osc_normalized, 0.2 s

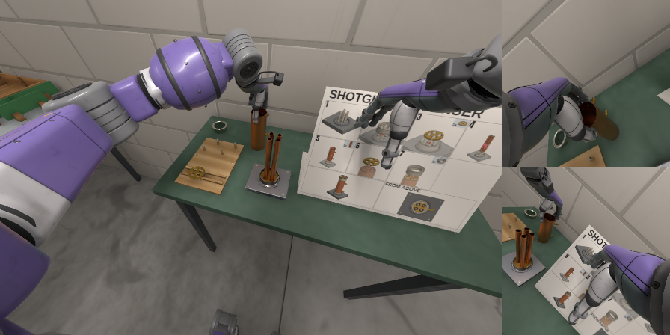R 487 -131 232, 0 0 -100, 97 26 0, 96, tips 15 -12 123, 21 106 124, 4 106 125, -13 107 122. L 650 144 140, 0 0 -100, -100 0 0, 47, tips 15 -14 124, 24 -76 125, 6 -76 125, -10 -40 62. Head 17 50. Camera 172 23 450, 62 19 -76, 29 -96 0

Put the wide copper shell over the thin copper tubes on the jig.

[0.000, 0.000, 0.000, 0.000, 0.000, 0.000, -1.00, 0.000, 0.000, 0.000, 0.000, 0.000, 0.000, 0.000, 0.000, 0.000, 0.000, 0.000, 0.000, -0.010, -0.002, 0.189, 0.002, 0.005, -0.080, 0.33, 0.000, -0.009, 0.002, 0.001, 0.009, 0.001, 0.001, 0.008, 0.000, 0.000, 0.000, -0.009, 0.000, 0.000]
